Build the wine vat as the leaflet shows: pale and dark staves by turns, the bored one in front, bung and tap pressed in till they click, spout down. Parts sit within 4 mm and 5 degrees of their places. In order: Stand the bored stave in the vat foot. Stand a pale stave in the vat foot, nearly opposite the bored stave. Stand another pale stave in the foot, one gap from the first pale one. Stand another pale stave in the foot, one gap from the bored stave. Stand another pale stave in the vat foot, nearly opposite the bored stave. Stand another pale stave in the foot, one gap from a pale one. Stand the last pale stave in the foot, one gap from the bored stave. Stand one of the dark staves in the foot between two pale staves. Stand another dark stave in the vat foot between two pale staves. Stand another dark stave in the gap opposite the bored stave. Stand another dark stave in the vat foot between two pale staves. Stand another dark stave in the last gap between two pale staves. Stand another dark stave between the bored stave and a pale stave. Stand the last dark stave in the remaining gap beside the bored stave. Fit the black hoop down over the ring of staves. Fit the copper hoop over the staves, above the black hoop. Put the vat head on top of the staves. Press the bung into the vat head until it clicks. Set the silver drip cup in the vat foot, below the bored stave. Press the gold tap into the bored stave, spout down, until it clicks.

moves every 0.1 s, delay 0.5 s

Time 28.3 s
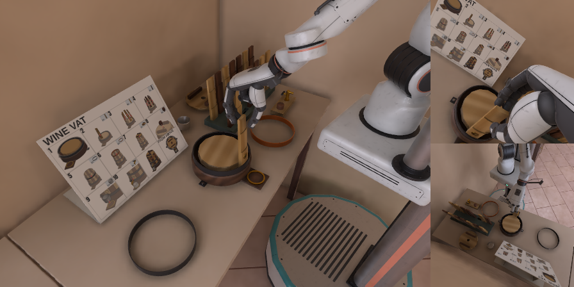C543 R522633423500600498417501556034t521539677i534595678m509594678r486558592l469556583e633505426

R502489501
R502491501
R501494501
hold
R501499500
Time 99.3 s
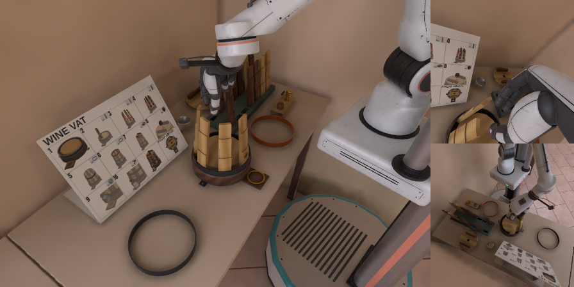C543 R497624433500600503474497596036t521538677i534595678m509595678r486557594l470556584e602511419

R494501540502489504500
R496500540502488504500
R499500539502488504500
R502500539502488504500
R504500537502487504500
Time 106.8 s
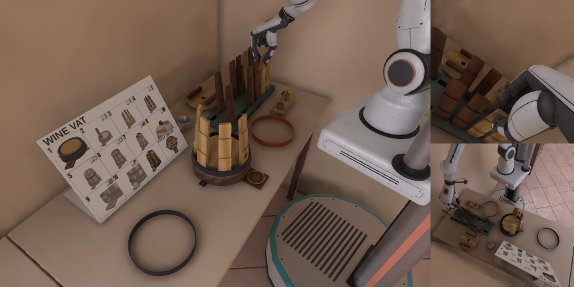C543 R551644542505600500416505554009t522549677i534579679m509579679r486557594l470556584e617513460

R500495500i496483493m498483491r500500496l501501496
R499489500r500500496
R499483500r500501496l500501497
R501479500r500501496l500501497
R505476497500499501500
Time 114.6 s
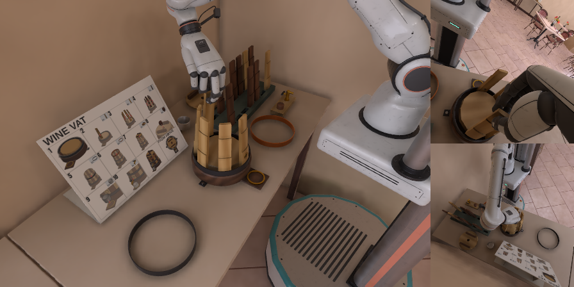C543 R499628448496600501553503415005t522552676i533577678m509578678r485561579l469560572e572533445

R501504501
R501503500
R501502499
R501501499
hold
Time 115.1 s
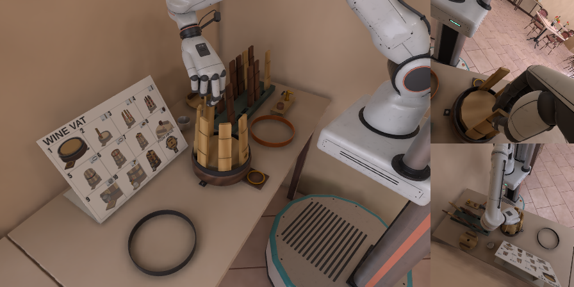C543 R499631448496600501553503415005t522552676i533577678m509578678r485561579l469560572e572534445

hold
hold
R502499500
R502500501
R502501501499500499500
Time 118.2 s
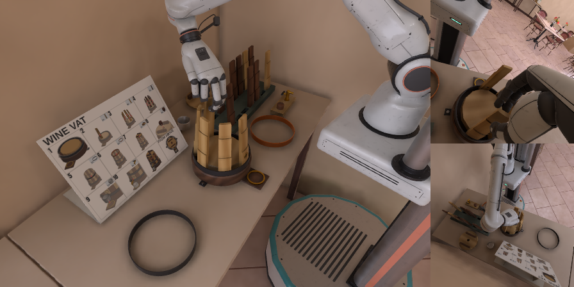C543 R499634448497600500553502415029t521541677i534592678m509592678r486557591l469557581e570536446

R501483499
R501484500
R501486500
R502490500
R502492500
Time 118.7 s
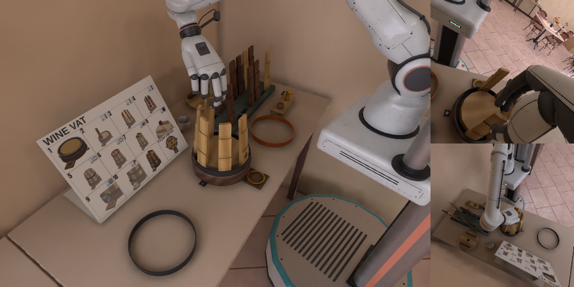C543 R500630448497600500553502415036t521538677i533595678m509595678r486557594l470556584e571534445

R502495500
hold
hold
R503499503500502500500
R505498506500505500500
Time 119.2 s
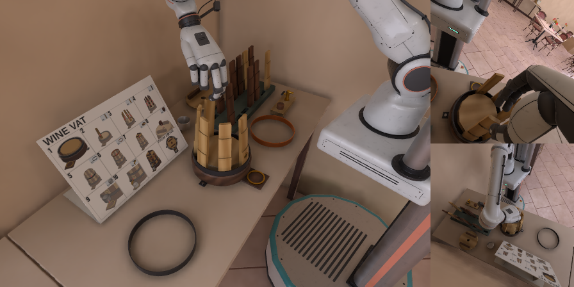C543 R499623448497600500553502415036t521538677i533595678m509595678r486557594l470556584e573533445

R507497511500507500500
R509497514500510501500i500501500
R512497518500513501500
R514497520500514500500
R514497522500515500500
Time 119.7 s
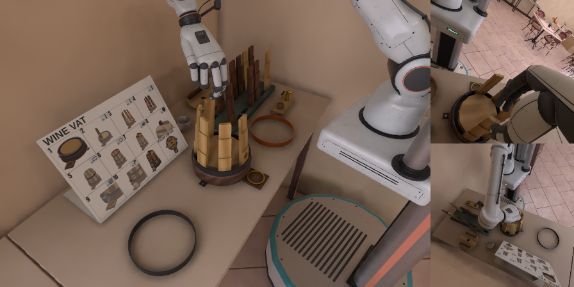C543 R500622449498600500551502414036t521538677i533595678m509595678r486557594l470556584e573532445

R514497522500516500500t500499500m500501500
R514496521500516501500
R514496521500515501500
R514497521500515500500
R515498522500516500500i500501500
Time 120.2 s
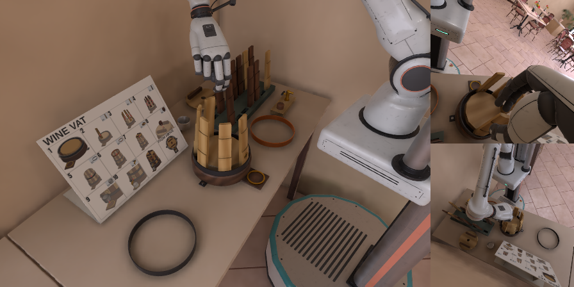C543 R505621458498600501531502405036t521538677i533595678m509595678r486557594l470556584e580528449

R515498521501516500500
R515496520501515501500
R515496520501515501500
R515497521500515500500t500499500m500501500
R514498521500515500500
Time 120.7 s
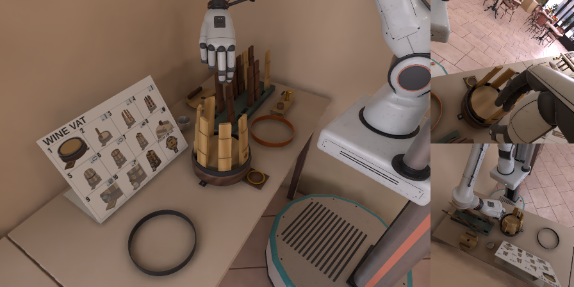C543 R511620469498600501501501400038t521537676i533596678m509596678r486557594l470556584e589522453

R513498521501516500500
R513497520501515500500
R513498520501515500500
R513499521501515500500
R513498520501515500500
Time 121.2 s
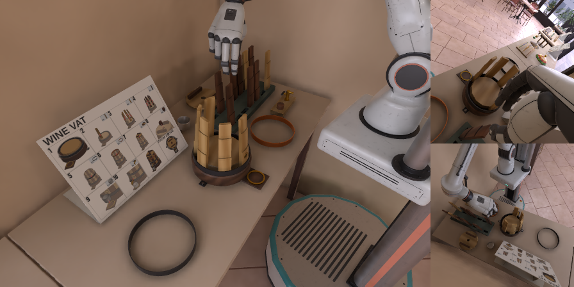C543 R518619480498600502472502404039t521537676i533596678m509597678r486557594l470556584e598518454

R513499521501515500500
R513499521501515500500
R514500521500516500500
R513499521501516500500
R512500521501515500500
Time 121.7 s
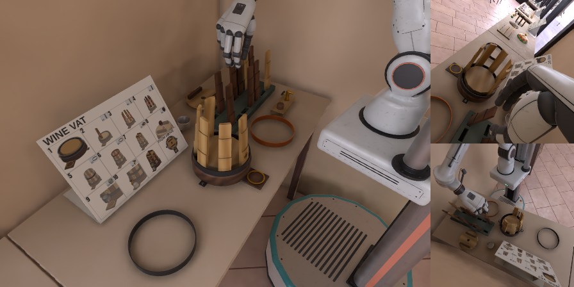C543 R524619492499600503445502416039t521536676i533596678m509597678r486557594l470556584e605515455

R512501520501515500500
R512501520501515500500
R513500520501515500500
R513499520501516500500
R514500520501516500500
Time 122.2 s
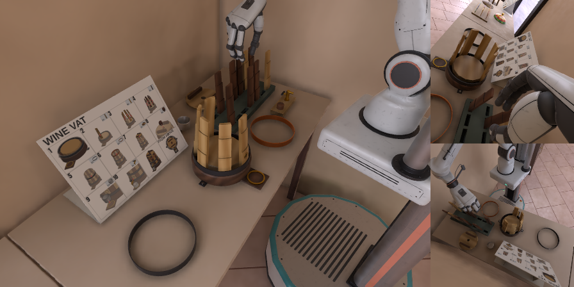C543 R530619504501600503423503436039t521536676i533596678m509597678r486557594l470556584e611513455

R513500520501515500500
R513499521501515500500
R513499521501515499500
R513500521501515499500
R513501522501516500500
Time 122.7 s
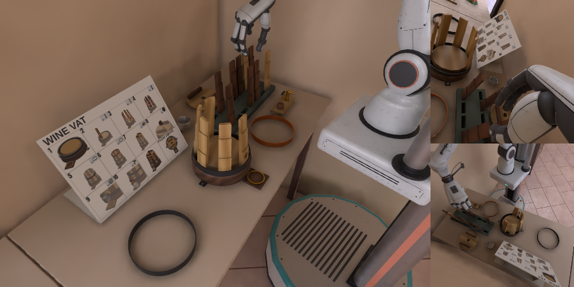C543 R536620515502600503408502462039t521536676i533596678m509597678r486557594l470556584e616512455

R513501522501516500500
R513501521501515499500
R513501520501515499500
R513501520501515500500
R513500520502515500500
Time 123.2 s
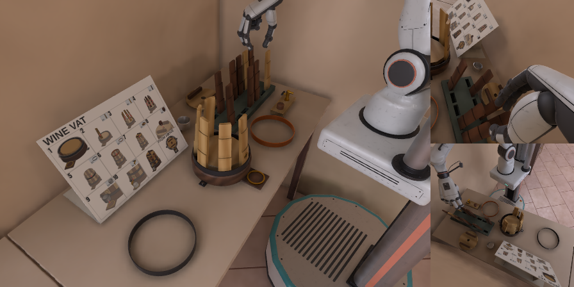C543 R543620527503600502401503490039t521536676i533596678m509597678r486557594l470556584e619511455

R513501520502515499500
R513501520501516499500
R513504521501516499500
R513507520501515499500m500499500
R511517516501513500500
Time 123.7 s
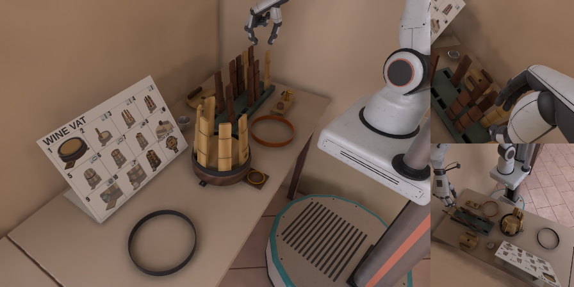C543 R549621539504600501402503520039t521536676i533596678m509597678r486557594l470556584e621511456

R508526512501510500500t501501500i500499500
R505531506501506499500m500499500
R502529501t501500500
R501525497t500501500
R501520497
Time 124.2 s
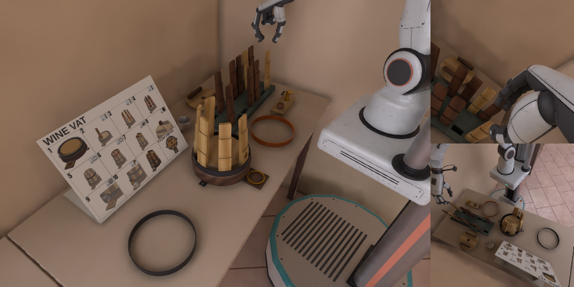C543 R556624551505600500412504547039t521536676i533596678m509597678r486557594l470556584e622511457

R502515498
R502510498
R501504499
hold
hold
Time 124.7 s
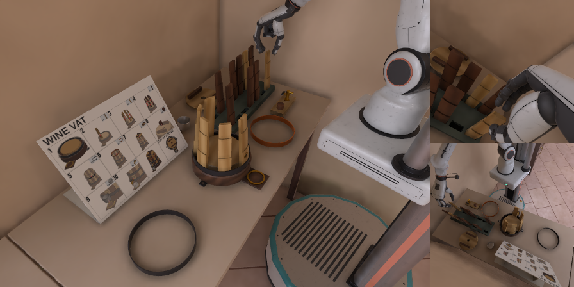C543 R558639554505600500416505554037t522537676i533596678m509596678r486557594l470556584e620514463

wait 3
R500499498
hold
R500499499
hold
hold
Rt500502500i500496500m500497500
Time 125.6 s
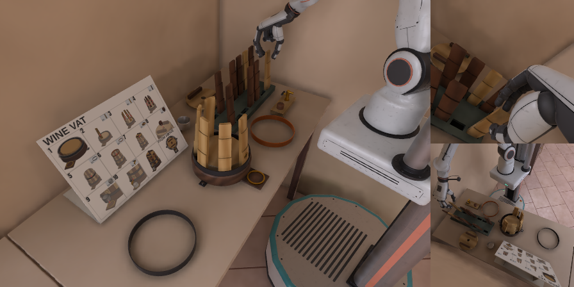C543 R558643553505600500416504554037t522538676i533595678m509596678r486557594l470556584e619515465

Rt500504500i500494500m500494500
Rt500504500i500494500
Rt500504500i500494499m500494499
Rt500504500i500494499m500494499
Ri500494500m500495500
Rt499504500m500496500
Rt499504500i500496500m500496500
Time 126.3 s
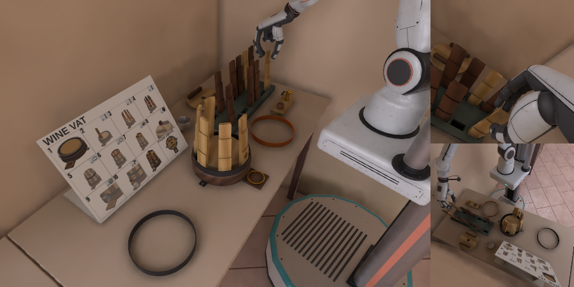C543 R558643553505600500416504554032t522539676i533592678m509593678r486557594l470556584e619515465

Rt500504500i500494500m500495500
Rt500504500m500496500
Rt500504500i500495500m500495500
Rt500499500i500499500m500495500
Rt500502500i500498500m500500499
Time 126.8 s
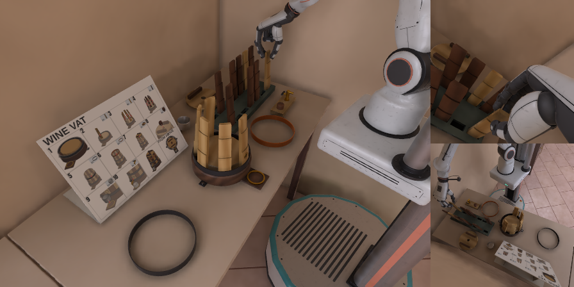C543 R558643553505600500416504554017t522545676i533583678m509584678r486557594l470556584e619515465

Rt501515495i499493497m500496497r500500498l500500499
Rt503529490i497487495m499490495r500500496l500500496
Rt504536485i496482492m499484492r500500496l501501496
Rr500500496l501501496
Ri496482492m498484492r500500496l501501497
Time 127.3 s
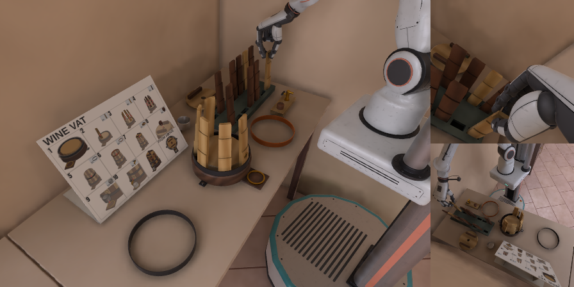C543 R558643553505600500416504554008t521548677i534578679m509578678r486557594l470556584e619515465

R500495499r500501496l500501497
R500490499r500501496l500501497
R500485500t505534486r500501496l500501497
R501481500
R504477497500499500500r500501496l500501497
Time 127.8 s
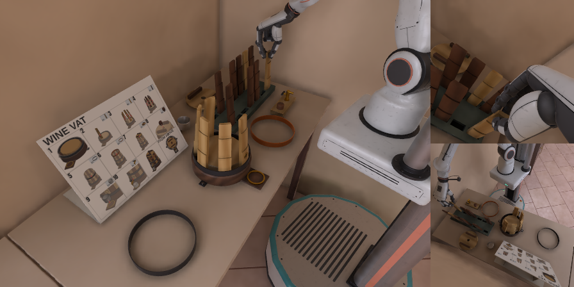C543 R558643553505600500416504554005t521551676i534576678m510578677r486557589l470557580e619515465

R509476492500497500500
R517479485500495501500
R522483479500493501500r499502498
R519486474500490501500
R512488471500487501500
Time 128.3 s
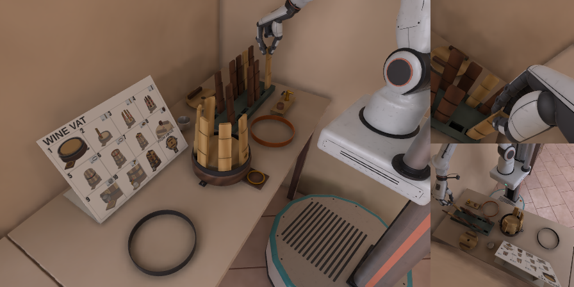C543 R557638553505600500416504554004t520552676i535576678m507578677r486558583l470558575e620514463

R501491469499485500500
R491495469499484500500
R484497471499484500500
R482498473499485500500
R482498473498484500500
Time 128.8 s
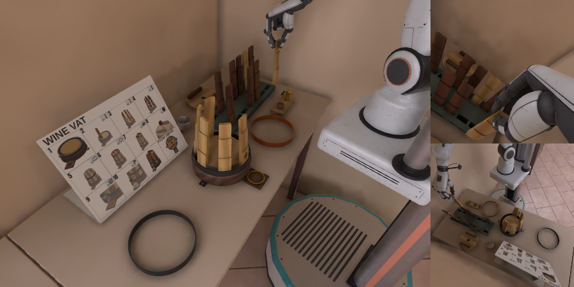C543 R565627545503600502410502544004t520552676i535576678m507578677r486560580l469559573e626509452

R483498473498485500500
R483499472499485501500t506534486i495481492r500501499
R484499471499485501500
R484499472499484501500
R483499472499484501500
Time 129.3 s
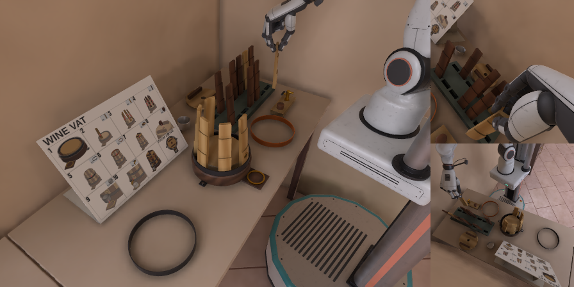C543 R561624529502600504402502517004t520552676i535576678m507578677r486560580l469559573e627507446

R483499473499485500500i494482492m500484492
R482499471499485500500
R482499472499485501500
R481499472499485501500
R481498473499485501500
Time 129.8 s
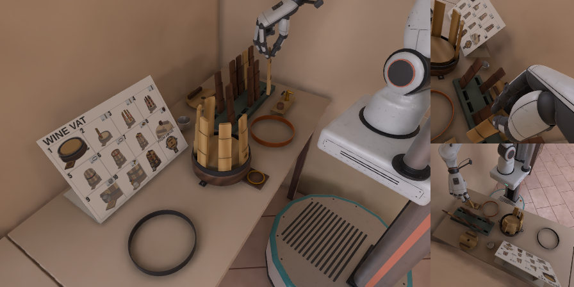C543 R552624513501600504401502488001t521554675i535574678m507577677r486561579l469559573e626507444

R481498473499484501500
R482498473499485501500
R482499471499485501500
R483498471499485501500
R484498471499485500500
